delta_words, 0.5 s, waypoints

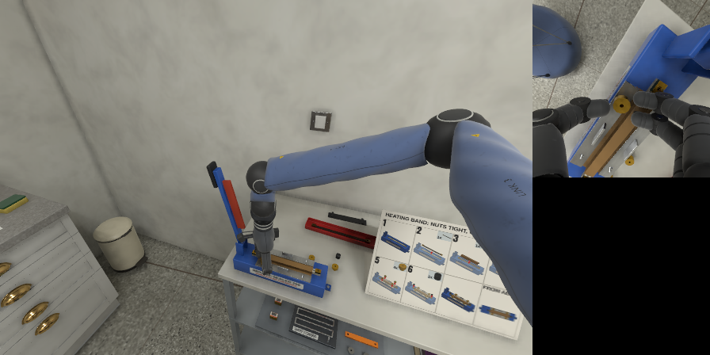R -10 683 513, 0 100 0, -17 0 99, 29, tips 0 -26 159, 15 25 160, -15 25 160. Camera 766, 0 54 84, 100 0 0

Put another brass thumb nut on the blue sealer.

R right 4 up 35 away 25 ccw 13 open 1t500500500i500500500m500500500
